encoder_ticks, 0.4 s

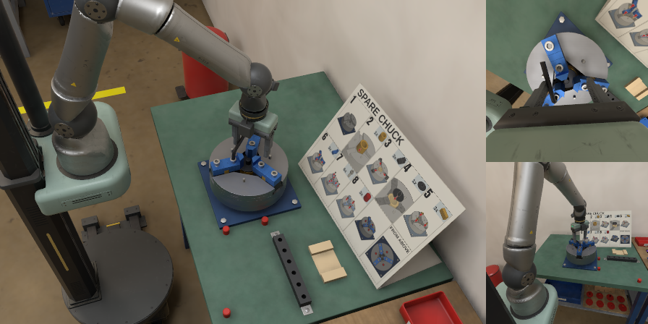R joints 29 17 7 112 -3 51 -64, 454 -173 160, 0 0 -100, 69 -72 0, 76. Torso joints 540. Base. Camera 156 -967 1140, 21 59 -78, 95 -31 1
2377,2242,2130,3327,2017,2627,1319,76,540,0,0,2048

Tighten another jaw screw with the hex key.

2397,2203,2127,3385,2023,2607,1288,69,540,0,0,2048
